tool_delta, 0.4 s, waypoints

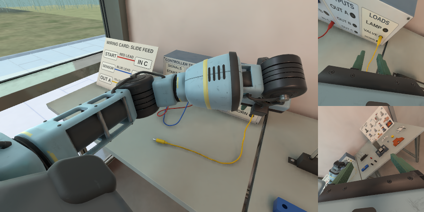R 328 11 -328, 61 42 67, 53 42 -74, 110. L 298 298 394, 28 78 56, 91 -2 -42, 35. Base. Head 45 36. Camera 424, 0 59 81, 100 0 0

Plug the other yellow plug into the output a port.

R500500500 L451432459534501460500 B500500500
